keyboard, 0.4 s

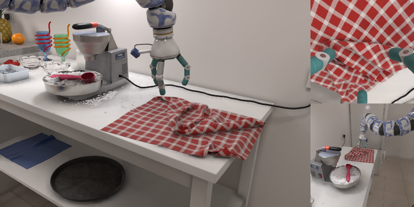R 49 272 875, 14 99 8, 34 -12 93, 90, tips 0 -53 147, 46 26 147, -46 26 147. Camera 406, 1 36 93, 100 -3 0

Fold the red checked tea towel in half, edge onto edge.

> a27 r1 w29 q8 l1
